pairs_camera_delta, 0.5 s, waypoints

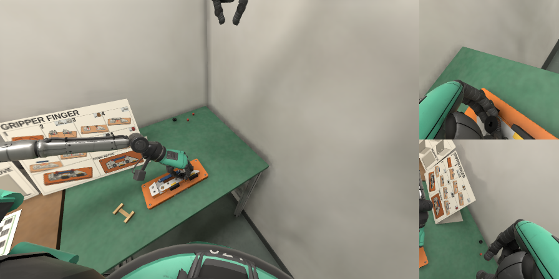R 43 -268 304, 1 69 73, -91 -30 29, 7, tips 16 31 125, 15 63 125, 6 43 74, -10 41 66, -21 39 59. L -116 146 570, 0 69 73, -100 7 -7, 18, tips 16 -31 124, 24 -64 125, 6 -64 124, -10 -40 58, -21 -40 52. Base. Camera 569, -1 -69 -73

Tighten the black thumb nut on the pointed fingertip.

R: position x=+0 y=+0 z=+0 grip=-1 thumb thumb_x=+0 thumb_y=+0 thumb_z=+0 index index_x=+0 index_y=+0 index_z=+0 middle middle_x=+0 middle_y=+0 middle_z=+0 ring ring_x=+0 ring_y=+0 ring_z=-1 little little_x=+0 little_y=+0 little_z=+0 | L: position x=+1 y=+1 z=+1 rotation rx=+0.0 ry=+40.0 rz=+41.9 grip=-15 thumb thumb_x=+0 thumb_y=-8 thumb_z=-2 index index_x=-1 index_y=+7 index_z=-2 middle middle_x=+0 middle_y=+3 middle_z=-1 ring ring_x=+0 ring_y=-1 ring_z=-1 little little_x=+0 little_y=-1 little_z=-1 | base forward=+0 left=+0 turn_left=+0.0
